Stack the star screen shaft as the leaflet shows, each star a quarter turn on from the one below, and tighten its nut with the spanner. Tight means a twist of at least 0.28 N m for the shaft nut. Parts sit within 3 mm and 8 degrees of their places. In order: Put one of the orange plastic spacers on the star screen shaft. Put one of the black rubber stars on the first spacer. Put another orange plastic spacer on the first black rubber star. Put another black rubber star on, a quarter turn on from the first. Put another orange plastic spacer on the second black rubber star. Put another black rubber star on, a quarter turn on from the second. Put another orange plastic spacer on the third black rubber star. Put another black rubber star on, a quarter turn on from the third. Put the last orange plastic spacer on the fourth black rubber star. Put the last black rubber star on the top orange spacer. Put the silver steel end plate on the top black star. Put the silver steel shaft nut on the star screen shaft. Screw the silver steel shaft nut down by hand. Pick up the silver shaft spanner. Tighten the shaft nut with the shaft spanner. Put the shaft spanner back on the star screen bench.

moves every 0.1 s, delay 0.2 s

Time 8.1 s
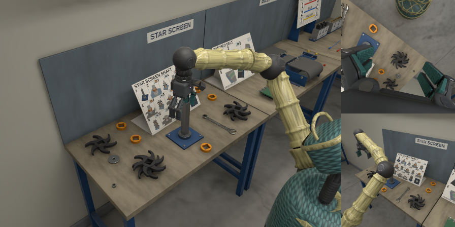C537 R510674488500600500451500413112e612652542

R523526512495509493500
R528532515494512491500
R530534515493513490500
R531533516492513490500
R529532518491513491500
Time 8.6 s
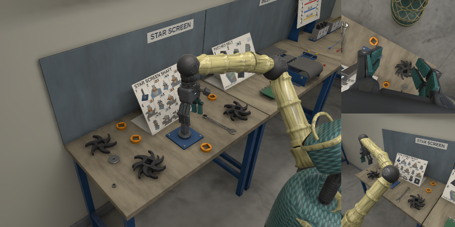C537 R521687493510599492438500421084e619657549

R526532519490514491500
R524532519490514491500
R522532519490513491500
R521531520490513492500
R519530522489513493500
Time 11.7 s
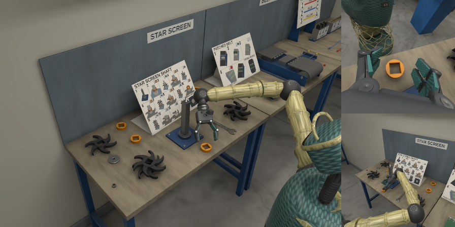C537 R545750528510564424401500488084e659708582

R500514498
R500504499
hold
R500499499500500500460
R500500500500500500460
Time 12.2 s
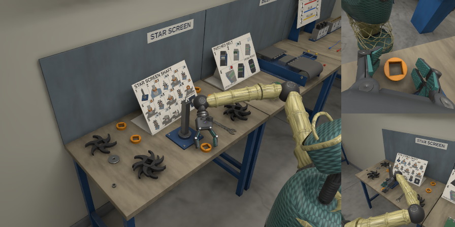C537 R545757526510564424401500488084e659711583

R500500500500500500460
R500499499500500500460
R500499499500500500490
R500499500500500500490
R500500500500500500490
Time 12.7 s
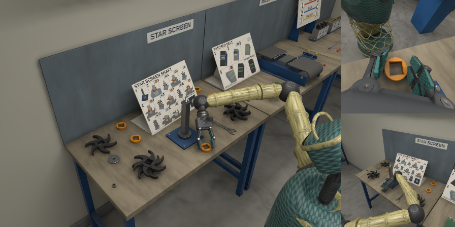C537 R545757526510564424401500488056e659711583

hold
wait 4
R499488500500503500500
R499475501499506501500
R498463501499511501500
R496456502498516501500
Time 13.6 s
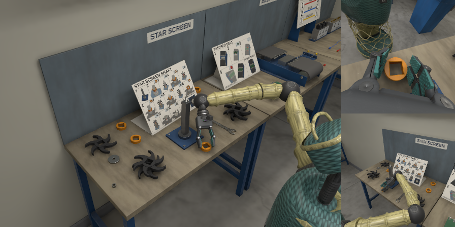C537 R545754526507564424400500491056e659710583

R495454504498519501500
R494456506498519501500
R493457507498519502500
R493457508498519502500
R494456508498519502500
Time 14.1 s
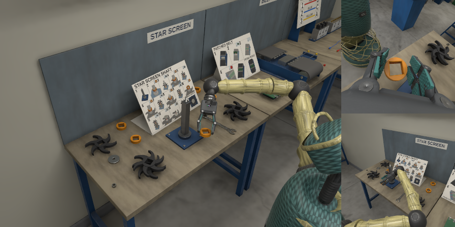C537 R542730528482562424402499522056e671708581

R492456508498520502500
R490457509498520503500
R488458510499519503500
R487459512499519502500e508485493
R486461513499519502500
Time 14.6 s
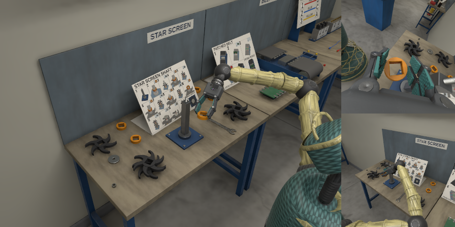C537 R537706534452558434417496556056e680705579

R482463515500519503500
R477467518500520503500
R472478522500520503500
R470490525500519503500
R477511521500515502500
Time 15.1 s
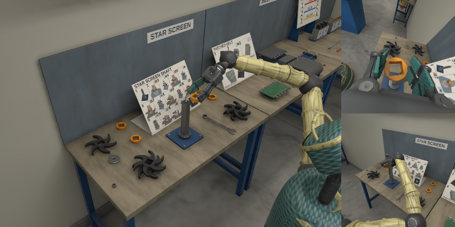C537 R527687543430555454443495582056e682696575

R487527512501511501500
R494528505501506501500
R498520500
R499511499
R500503499500500500500
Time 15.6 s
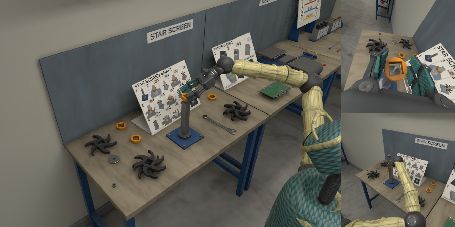C537 R519694550420553470461493592056e681694574

R500500499
hold
R500501499
R499504499
R498507499
R496506499
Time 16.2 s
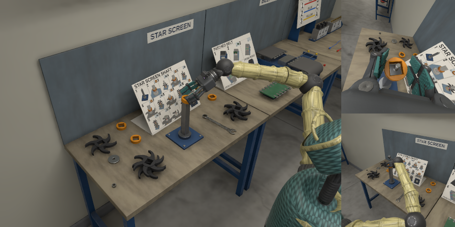C537 R519697550420553470461493592056e681695575

R494504499500500499500
R494503499500500495500
R495505499500500492500
R496507499499500491500
R496510499499500491500
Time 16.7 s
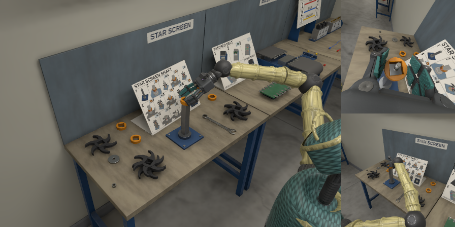C537 R517699550422556470461495592056e679693575

R497519499
R498528500500500498500
R499540500
R499547500
R499549500e504516506
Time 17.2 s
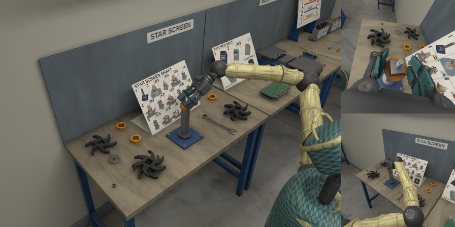C537 R516708550430565470461500592056e675691574

R499549500e503514505
R499549499e502514505
R499549499
R498543498
R498536497
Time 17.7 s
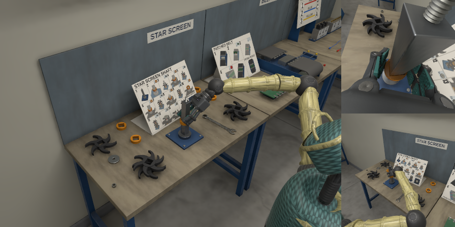C537 R516734550430565470461500592056e677699577

R498522497
R497510498500500501518
R497502498
R498501498
hold
